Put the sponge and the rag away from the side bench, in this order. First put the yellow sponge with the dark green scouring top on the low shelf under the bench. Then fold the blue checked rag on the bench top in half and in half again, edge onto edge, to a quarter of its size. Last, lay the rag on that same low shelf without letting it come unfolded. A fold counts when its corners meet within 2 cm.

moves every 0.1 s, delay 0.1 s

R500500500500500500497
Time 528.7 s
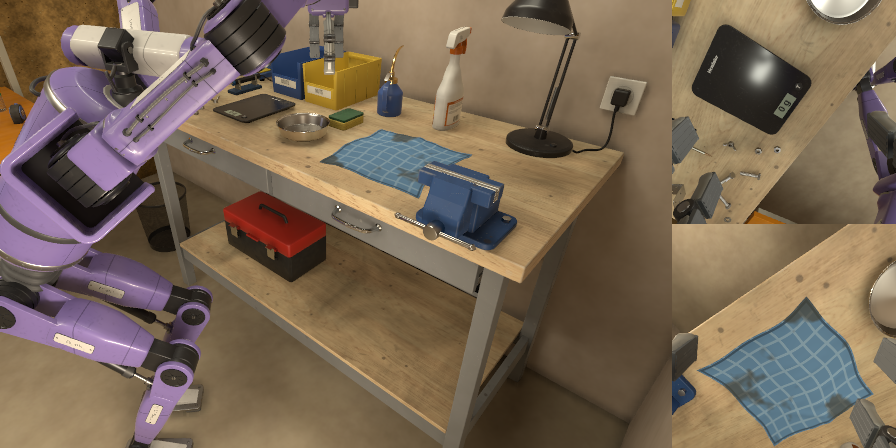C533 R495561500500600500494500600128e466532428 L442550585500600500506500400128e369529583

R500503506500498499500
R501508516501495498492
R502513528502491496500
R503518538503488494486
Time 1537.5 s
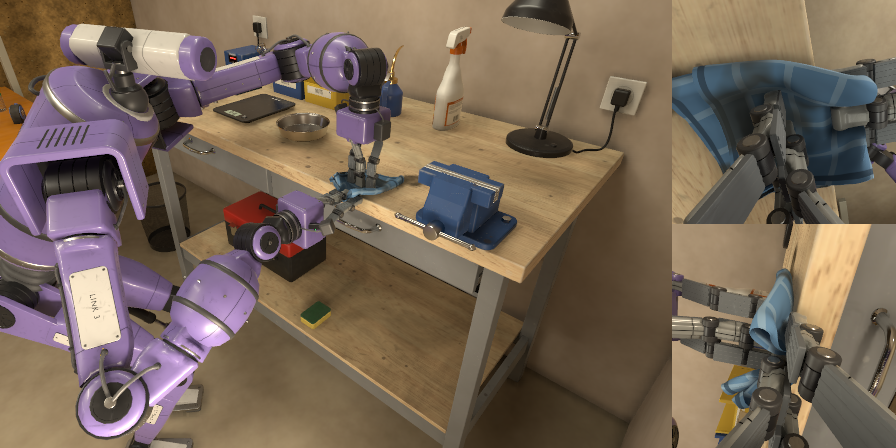C533 R505622466567503574498600498000e417650356 L514618477499600500433499426000e473570550

L501478501
L499466503500500499500e495480499
R500499500499500501500 L497458507499500498500
R500496500496500503500 L493454514497500497500
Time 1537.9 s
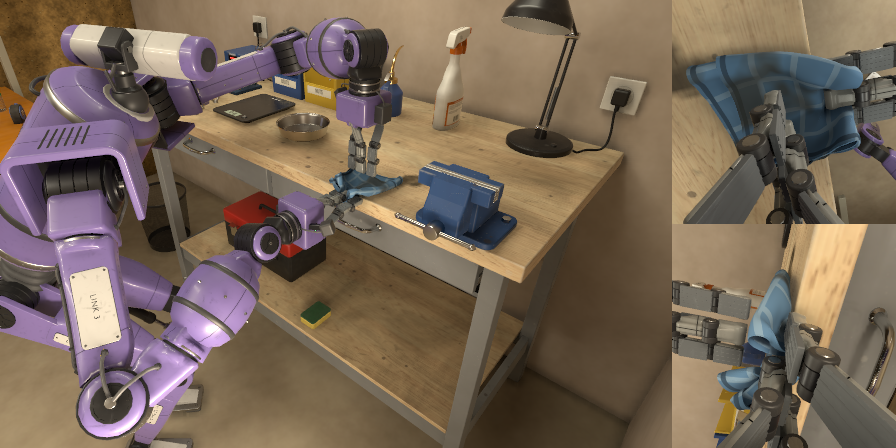C533 R505623466567504574497600497000e417650356 L514607478500600500433500426000e472566549

R501493501493499505500e519476490 L490454523495500495500
R501489502491499508500e529462487 L487455528495500494500
R500486502488499511500e535452488 L486455529495500494500
R500486501486498512500e537447491 L486456529494500494500
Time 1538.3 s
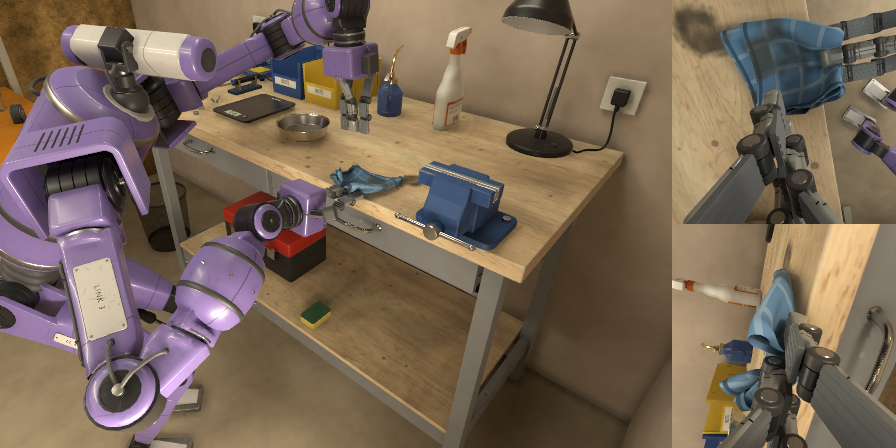C533 R505619466565519574488598486000e425640353 L509587488508599492433500426000e466558559

R501486501486498512500e535447495 L487456529494500494500
R501485501486499512500e534451501 L487457530494500494500
R500483500486499511500e532455506 L486458528495500495500
R500482498487499511500 L488465523496500496500
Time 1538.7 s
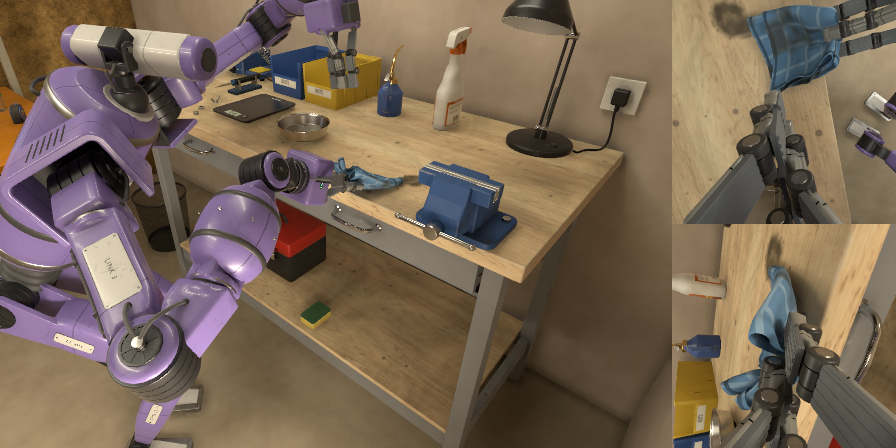C533 R505612467558545568471589466000e440618351 L503567502518597483433500426000e455552572

R500479496487499511500 L492474517497500496500
R500475494488499510500 L497487509498500498500
R500472492490499509500 L500496503
R500472490491500508500
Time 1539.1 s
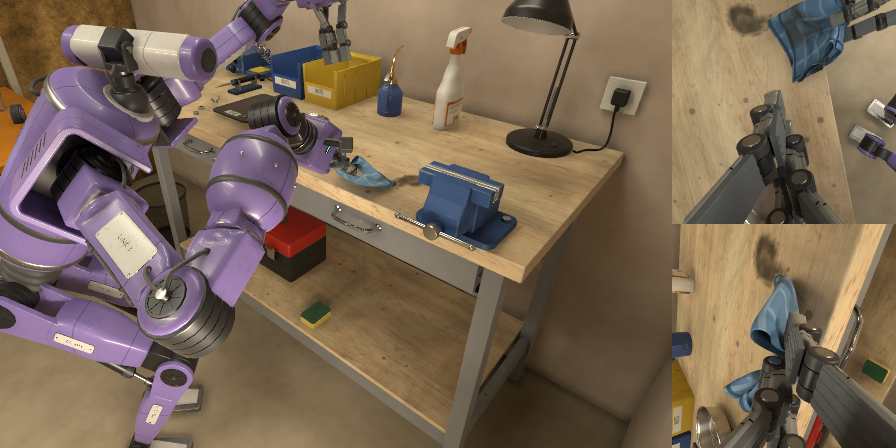C533 R505602465548565559459576450000e452602356 L500558508523595479433500426000e449550577

R500473490492500507500 L500500499
R500478493493500505500
R500484495495500504500
R500491497
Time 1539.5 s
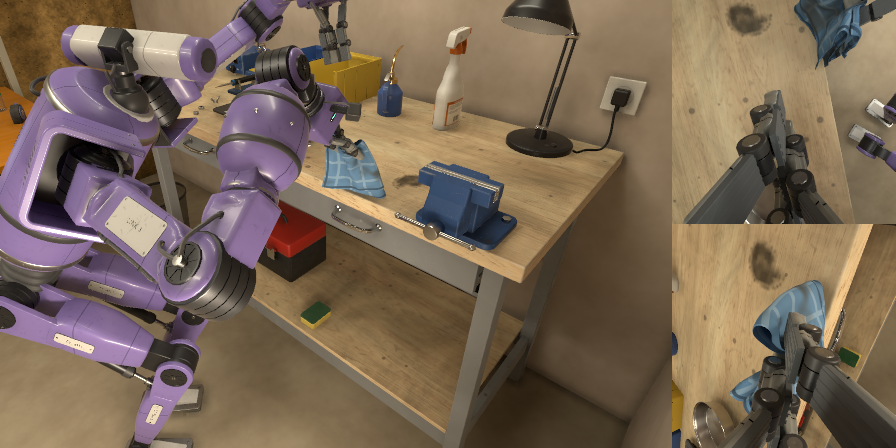C533 R505591461541576551452566441000e459592361 L500557508523595479433500426000e449550577

hold
hold
hold
hold
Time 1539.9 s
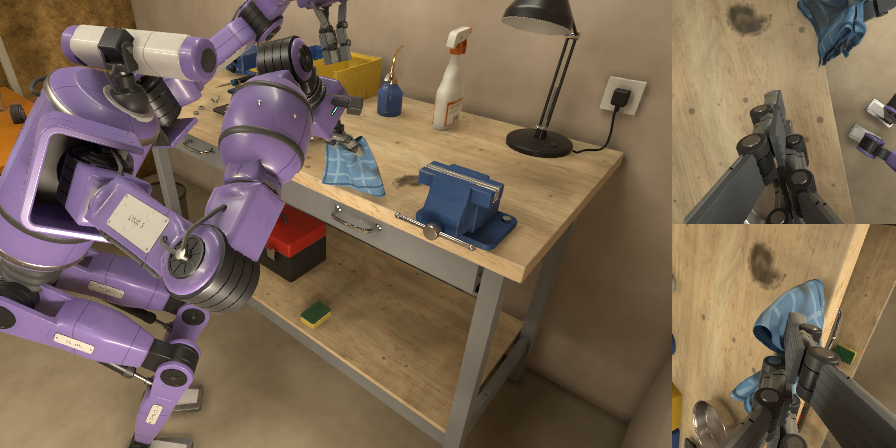C533 R505590460540577550451564441000e460590363 L500557508523595479433500426000e449550577

hold
hold
hold
hold
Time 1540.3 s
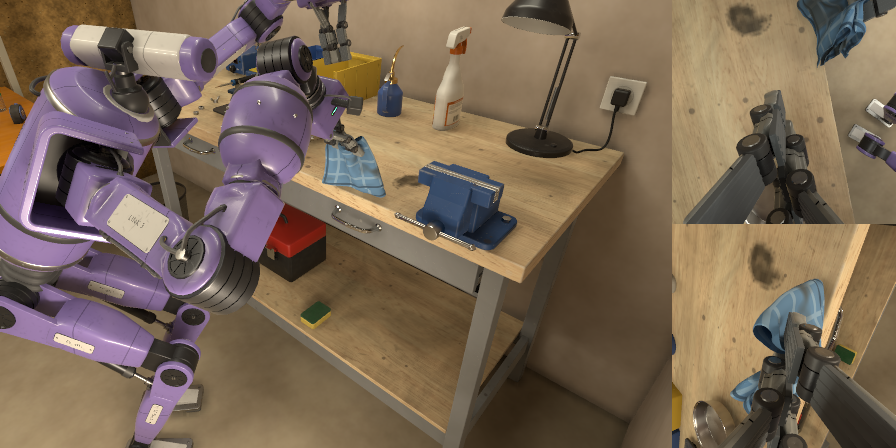C533 R505590460541577550451564441000e460590363 L500557508523595479433500426000e449550577

hold
hold
hold
hold
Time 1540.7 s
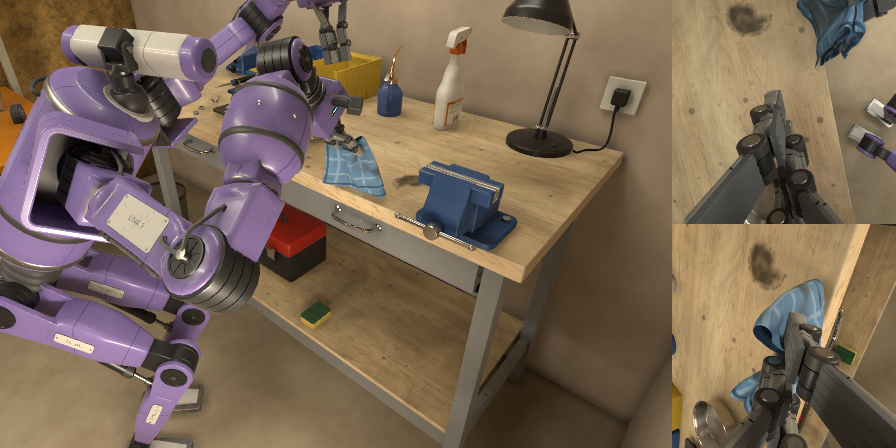C533 R505590460541577550451564441000e460590363 L500558508523595479433500426000e449550577

hold
hold
hold
hold
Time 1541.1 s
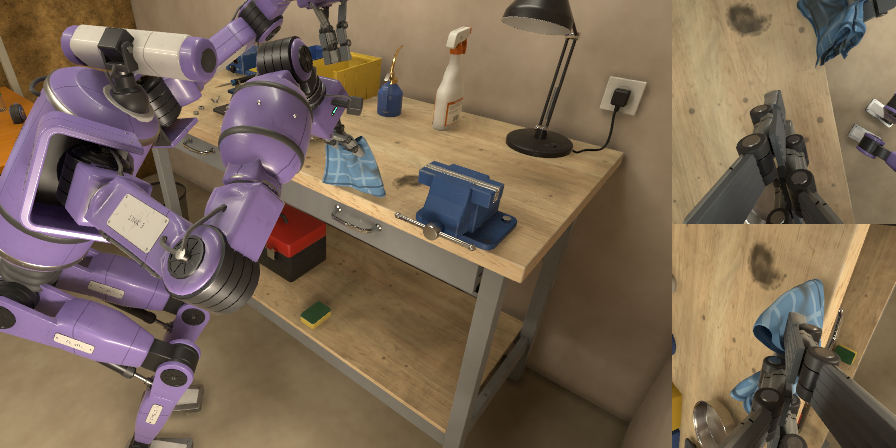C533 R505590460541577550451564441000e460590363 L500558508523595479433500426000e449550577

hold
hold
hold
hold
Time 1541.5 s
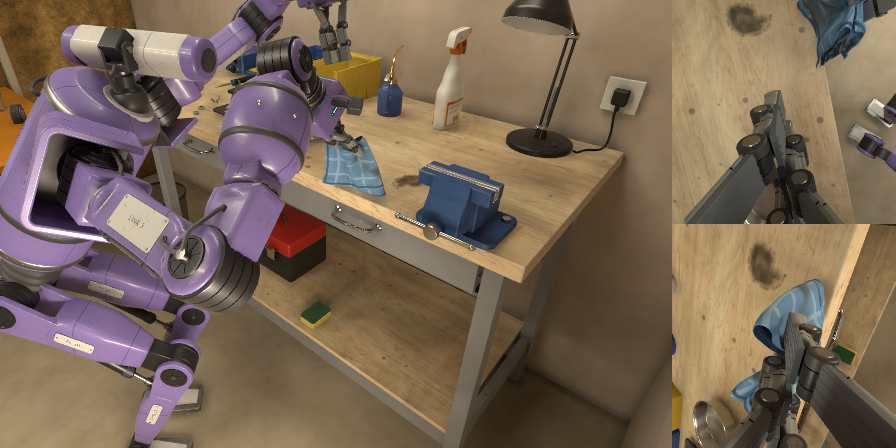C533 R505590460541577550451564441000e460590363 L500558508523595479433500426000e449550577

hold
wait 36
R500500499499500500500
R498501492498501501500
R495501484497501502500
